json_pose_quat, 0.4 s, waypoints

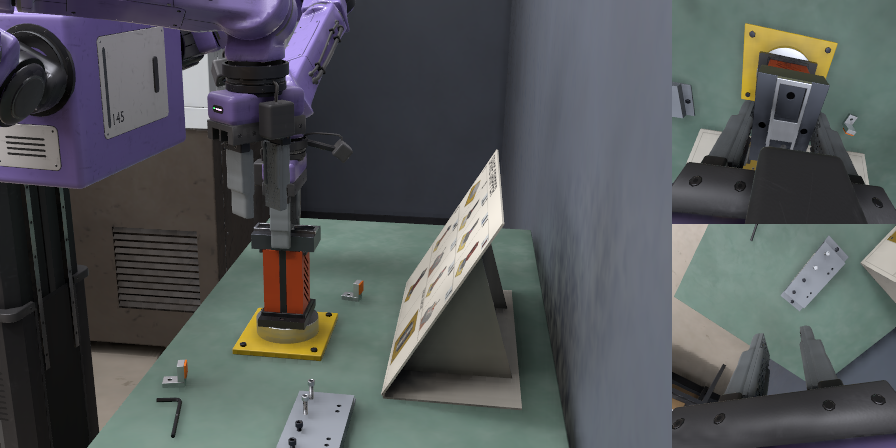R 461 -331 332, 0 0 -100, 54 84 0, 34. L 368 8 175, 0 -1 -100, -12 99 -1, 59. Base. Camera 788 -1147 593, -27 91 -31, 96 28 0
{"right": {"position": [0.461, -0.331, 0.332], "rotation": [0.000, 0.284, 0.959, 0.001], "gripper": 0.034}, "left": {"position": [0.368, 0.008, 0.175], "rotation": [0.002, 0.062, -0.998, 0.003], "gripper": 0.059}, "base": [0.000, 0.000, 0.000]}

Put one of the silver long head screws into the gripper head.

{"right": {"position": [0.463, -0.325, 0.321], "rotation": [0.000, 0.280, 0.960, 0.001], "gripper": 0.022}, "left": {"position": [0.367, 0.008, 0.188], "rotation": [0.002, 0.062, -0.998, 0.002], "gripper": 0.072}}
